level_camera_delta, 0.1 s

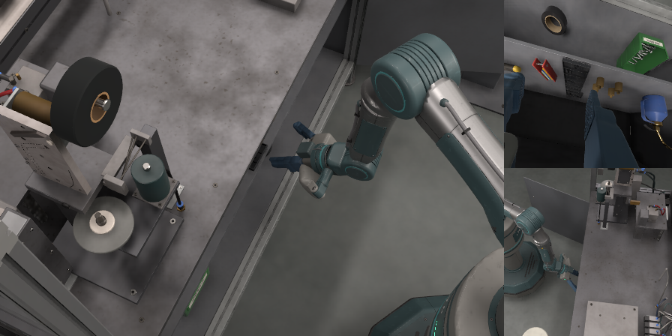R 19 1399 718, -70 64 31, -43 -4 -90, 90. Camera 1968, -3 89 45, 100 3 0

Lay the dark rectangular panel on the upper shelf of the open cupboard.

done
